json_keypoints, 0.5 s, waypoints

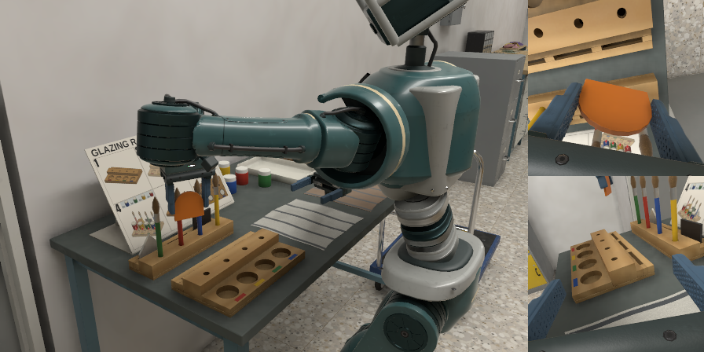R 330 -112 118, 25 96 -9, 97 -25 0, 110. L 422 262 193, 10 -4 -99, 42 91 1, 69. Base. Camera -287 925 614, 56 -75 -35, -80 -60 -1
{"right": {"points": [299.7, -228.2, 128.3, 266.6, -96.2, 117.7, 392.5, -128.6, 117.7]}, "left": {"points": [410.4, 266.6, 312.5, 440.7, 302.5, 193.4, 403.3, 221.8, 192.8]}, "base": [0.0, 0.0, 0.000]}

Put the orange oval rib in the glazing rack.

{"right": {"points": [299.6, -228.0, 128.4, 266.5, -96.1, 117.7, 392.4, -128.5, 117.8]}, "left": {"points": [391.8, 270.0, 214.5, 407.8, 310.6, 95.7, 408.3, 230.5, 95.4]}, "base": [-0.1, 0.0, 0.000]}
